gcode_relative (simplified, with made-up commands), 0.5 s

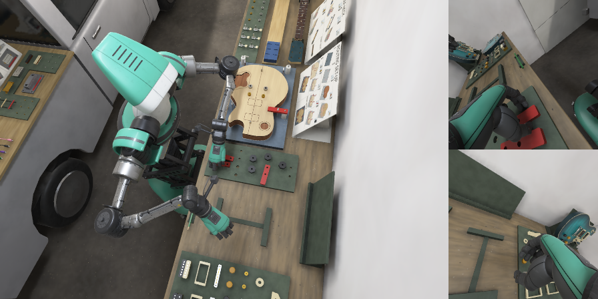R 453 -416 207, 0 1 -100, 91 -42 -1, 28, tips 15 25 124, 21 68 125, 4 69 125, -12 69 122, -27 71 109. L 328 -100 16, 0 0 -100, 0 100 0, 31, tips 15 -24 124, 24 -70 126, 6 -70 125, -10 -40 66, -21 -39 60. Base. Camera 590 -599 1303, -17 40 -90, 97 22 -8

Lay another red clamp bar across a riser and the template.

T1 G91 G1 X0.0 Y0.0 Z0.0 A0.0 B0.0 C0.0 S28.1
T2 G91 G1 X0.0 Y0.9 Z-1.5 A-0.1 B0.0 C0.0 S21.0
T2 M100 (thumb) -0.1 -5.0 0.0
T2 M100 (index) -0.1 5.8 -0.3
T2 M100 (middle) 0.0 5.1 0.0
